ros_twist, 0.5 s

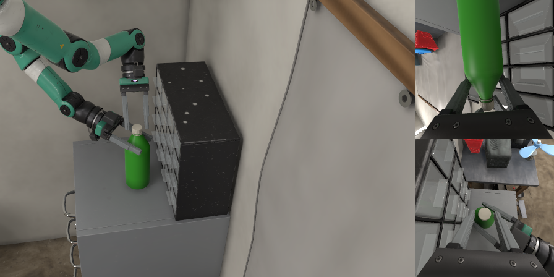R 337 -87 1074, -8 -57 -82, -99 14 -1, 44. L 350 -104 1015, 73 -63 -27, 66 75 0, 58. Base. Camera 82 -1142 1916, 32 71 -63, 93 -35 9

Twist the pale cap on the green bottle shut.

right_twist: {linear: {x: -0.007, y: -0.001, z: -0.001}, angular: {x: -0.01, y: 0.00, z: 1.51}}
right_gripper: {position: 0.044}
left_twist: {linear: {x: 0.000, y: 0.000, z: 0.000}, angular: {x: 0.00, y: 0.00, z: 0.00}}
left_gripper: {position: 0.050}
cmd_vel: {linear: {x: 0.000, y: 0.000}, angular: {z: 0.000}}
